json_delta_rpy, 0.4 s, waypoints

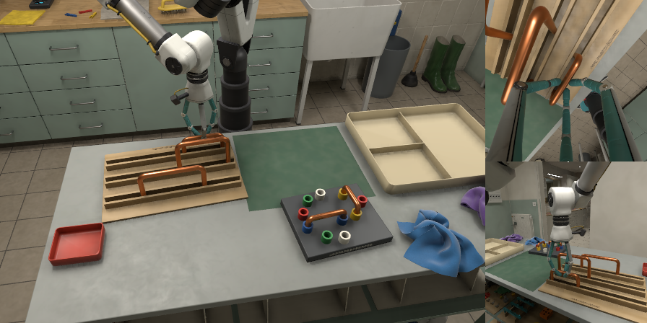R 130 -462 78, 1 0 -100, -66 76 0, 16, tips 0 -18 200, 11 7 200, -10 6 200. Base. Camera 647 -1203 814, -33 65 -69, 89 46 1

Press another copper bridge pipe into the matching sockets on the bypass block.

{"arm": {"position": {"x": -0.2, "y": 1.0, "z": 30.1}, "grip": 0.00, "thumb": {"thumb_x": 0.0, "thumb_y": 0.8, "thumb_z": -0.4}, "index": {"index_x": -7.2, "index_y": -4.6, "index_z": -0.2}, "middle": {"middle_x": 7.1, "middle_y": -4.7, "middle_z": -0.7}}, "base": {"forward": -0.1, "left": 0.0, "turn_left": 0.0}}
